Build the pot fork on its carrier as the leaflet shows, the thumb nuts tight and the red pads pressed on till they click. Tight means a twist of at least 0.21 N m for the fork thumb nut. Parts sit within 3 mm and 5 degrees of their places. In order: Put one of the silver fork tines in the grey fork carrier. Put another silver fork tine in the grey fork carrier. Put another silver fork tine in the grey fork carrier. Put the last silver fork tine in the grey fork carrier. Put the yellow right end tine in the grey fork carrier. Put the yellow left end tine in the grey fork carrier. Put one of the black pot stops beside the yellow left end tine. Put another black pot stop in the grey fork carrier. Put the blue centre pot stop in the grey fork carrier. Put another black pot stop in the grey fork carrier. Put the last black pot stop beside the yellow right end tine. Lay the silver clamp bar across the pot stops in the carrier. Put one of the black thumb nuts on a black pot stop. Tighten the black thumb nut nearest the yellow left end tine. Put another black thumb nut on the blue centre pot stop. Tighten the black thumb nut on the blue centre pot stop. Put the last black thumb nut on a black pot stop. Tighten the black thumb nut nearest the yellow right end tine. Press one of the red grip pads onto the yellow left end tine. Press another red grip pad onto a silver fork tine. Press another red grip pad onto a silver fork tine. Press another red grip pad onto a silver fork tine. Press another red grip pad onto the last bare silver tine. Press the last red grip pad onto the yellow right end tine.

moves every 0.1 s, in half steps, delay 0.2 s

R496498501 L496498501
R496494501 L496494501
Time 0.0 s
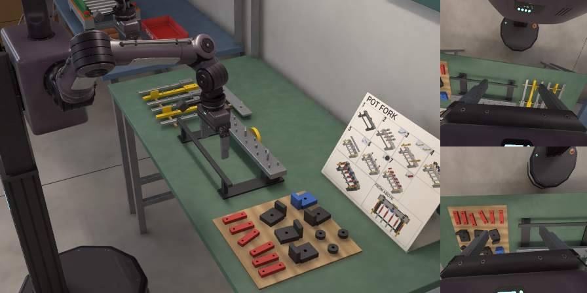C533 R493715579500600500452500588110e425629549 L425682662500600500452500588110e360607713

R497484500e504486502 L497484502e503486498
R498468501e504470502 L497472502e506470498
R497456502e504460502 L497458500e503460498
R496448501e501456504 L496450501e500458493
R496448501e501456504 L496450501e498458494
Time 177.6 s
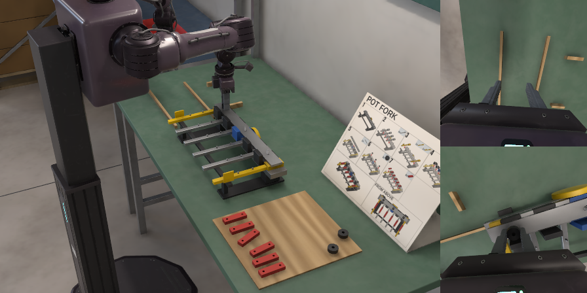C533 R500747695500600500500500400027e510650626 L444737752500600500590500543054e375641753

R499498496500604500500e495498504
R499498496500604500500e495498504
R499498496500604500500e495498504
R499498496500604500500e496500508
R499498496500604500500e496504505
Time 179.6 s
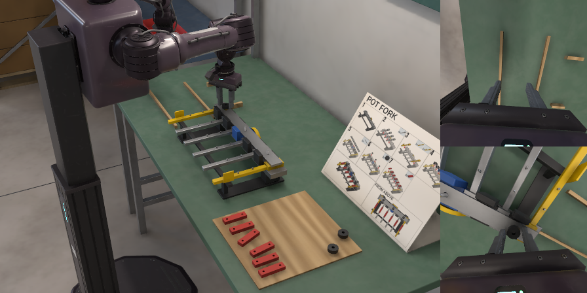C533 R500745694500600500410500544035e510647626 L444737752500600500590500543054e375641753

R498498497500398500500
R498498497500394500500
R499498496500392500500e485468516
R499498496500392500500
R499498496500392500500
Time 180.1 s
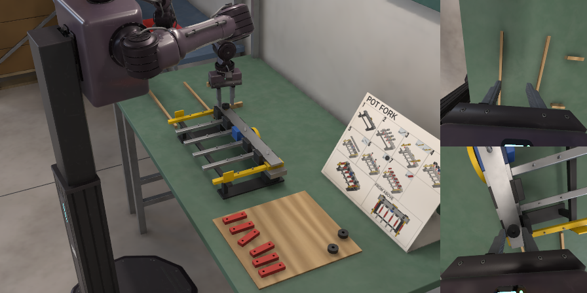C533 R500744695500600500410500456035e508639629 L444737752500600500590500543054e375641753

R499498496502392499500
R499498498502392499500e490488510
R499498498500392500500e495500506
R499498496500392500500e498504504
R500498497500392500500e496502505
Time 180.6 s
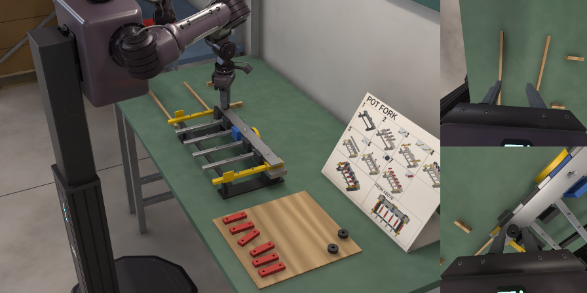C533 R500744694500600500493500400035e505633631 L443737752500600500590500543054e375641753

R500498497500392500500e498506504
R499498496502392499500e498506504
R499498496502392499500e498498501
R500498497500392500500e496502505
R498500497500392500500e500508503
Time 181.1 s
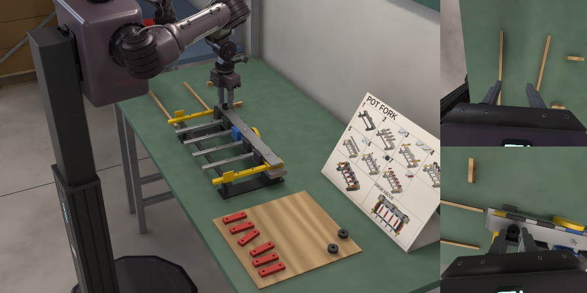C533 R500744694500600500582500443035e505633631 L444737752500600500590500543054e375641753

R498500497500392500500e500508503
R500498497500392500500e496502505
R500498497500392500500e495500506
R500498497500392500500e496504505
R498498497500392500500e500508503
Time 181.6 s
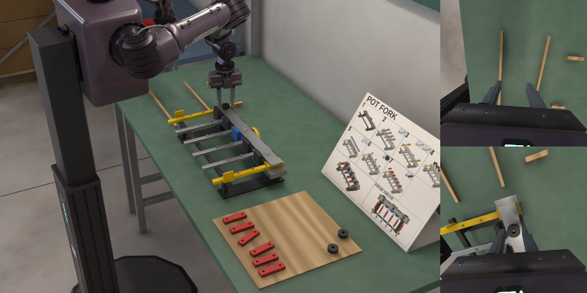C533 R500744694500600500591500542035e505633631 L444737752500600500590500543054e375640753

R498498497500394500500e500508503
R500500497500410500500
R500500497500432500500e491496509
R498498497500462500500
hold
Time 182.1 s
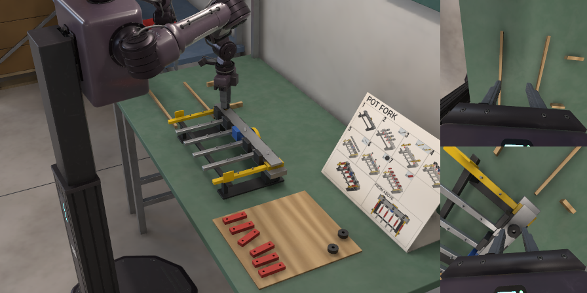C533 R501744694500600500520500598035e504632631 L444737752500600500590500543054e375641753

hold
R500506497
R500512497
R498512497
R498508497
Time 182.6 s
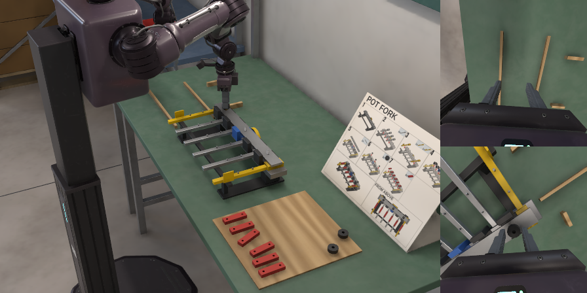C533 R500746694500600500509500600035e504633632 L444737752500600500590500543054e375641753

hold
hold
R499498496502500499465
hold
R499498498500500500500
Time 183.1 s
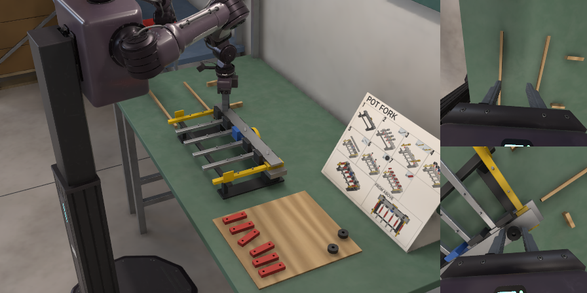C533 R500747694500600500509500600035e504634632 L444737752500600500590500543054e375641753

hold
hold
hold
R499498496500504500500
R499498496500522500500
R499498496500548500500
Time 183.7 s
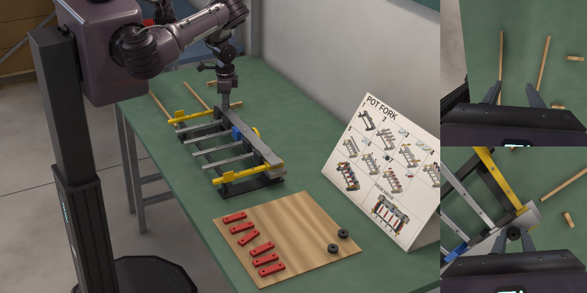C533 R500747695500600501510499599028e504634632 L444737752500600500590500543054e375641753

R499498496500574500500
R499498496500594500500
R499498496501602502500
R499498496501604502500
R499498496500606500500
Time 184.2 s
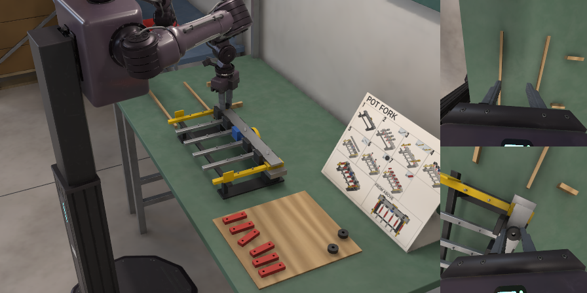C533 R500747694500600500574500567028e508641629 L444737752500600500590500543054e375641753

R499498496500606500500
R499498496501604502500
R499498496500604500500
R499498496500604500500e498520501
R499498496501604502500e498508501
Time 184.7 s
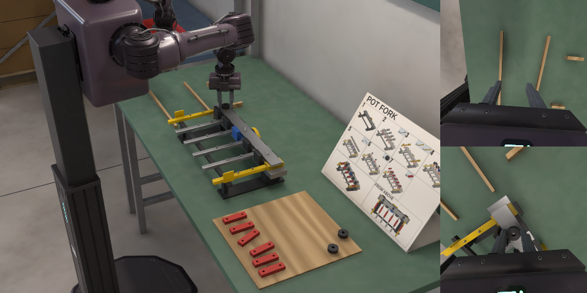C533 R500747694500600500596500474028e510650626 L443737752500600500590500543054e375641753

R500498497500604500500e495502506
R500498497500606500500e495500504
R500498497500606500500e495500504
R499498496500604500500e496498505
R501498494500604500500e498500504
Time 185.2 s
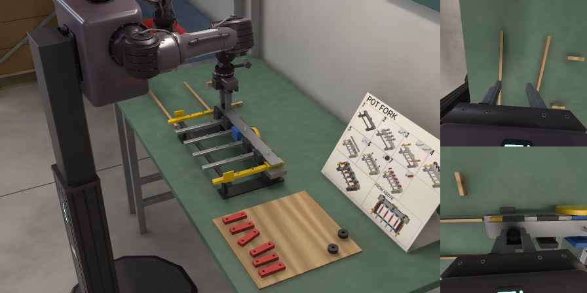C533 R500747695500600500529500404028e510651626 L443737752500600500590500543054e375640753

R501498494500604500500e497500507
R501498494500604500500e497498502
R501498494500604500500e497502502
R501498494500606500500e496500505
R501498494500606500500e497502502
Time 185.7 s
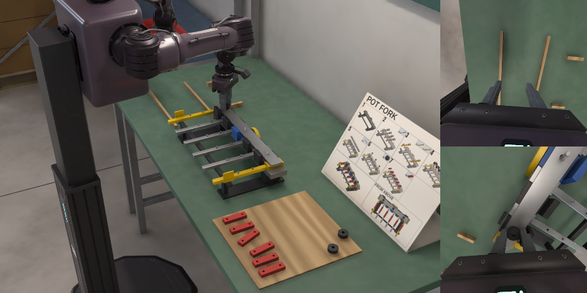C533 R500747695500600500428500430028e510650626 L443737752500600500590500543054e375641753

R501498494500604500500e497504507
R501498494500604500500e497500502
R501498494500604500500e496500505
R501498494500602500500e496498505
R499498496500584500500
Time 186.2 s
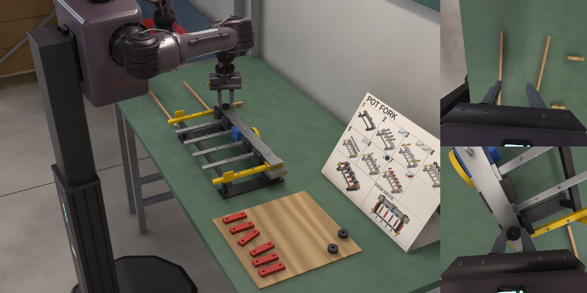C533 R500747695500600500401500513028e510650626 L444737753500600500590500543054e375640753

R499496496500560500510
R499496496500532500507
R499496496500510500500
hold
hold
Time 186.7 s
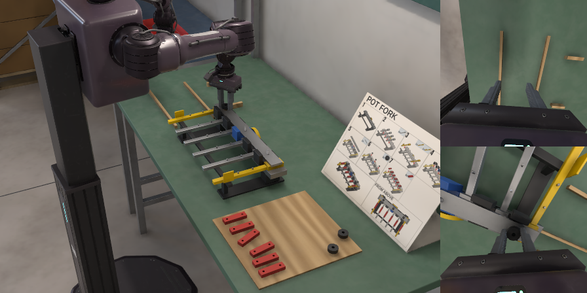C533 R500747695500600500419500558035e510652625 L444737752500600500590500543054e375641753

R498500497
R498498497500498500500
R498490497500486500500e496484505
R498482497500470500500e495468511
R499486498500450500500e492460516
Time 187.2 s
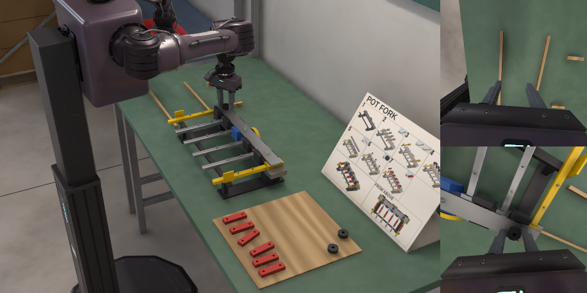C533 R500746694500600500416500554035e510651626 L444737752500600500590500543054e375640753

R499494496500430500500e494470512
R499496496500410500500
R500498497500398500500
R499498498502394499500
R498498497500392500500
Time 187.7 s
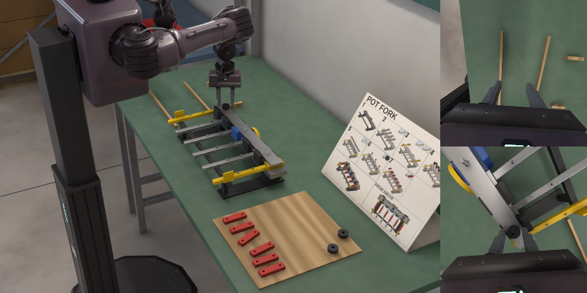C533 R500745694500600500401500485035e509642628 L444737752500600500590500543054e375640753

R498498497500392500500
R500498497502392499500e483468515
R500498497500392500500
R499498496500392500500e490490510
R500498497500392500500e498504504
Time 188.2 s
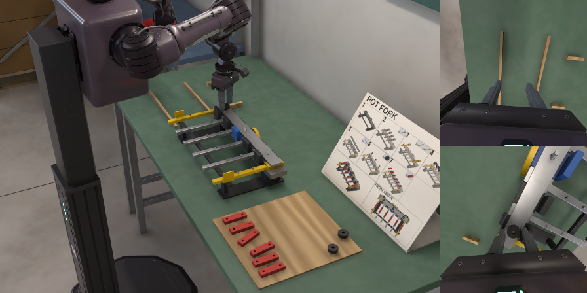C533 R500745694500600500463500407035e505633631 L444737752500600500590500543054e375641753

R499500496500392500500e500508503
R499498498502392499500e498506504
R499498498502392499500e496502505
R500498497500392500500e496502505
R499498496500392500500e498504504
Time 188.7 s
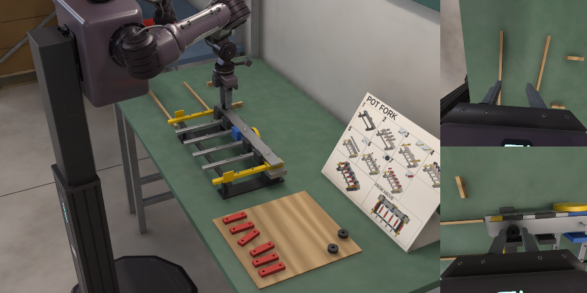C533 R500745694500600500561500421035e505633631 L444737752500600500590500543054e375640753

R498498497500392500500e498506504
R498498497500392500500e496504505
R499498496500392500500e496502505
R500498497500392500500e496502505
R499498498500392500500e500510503
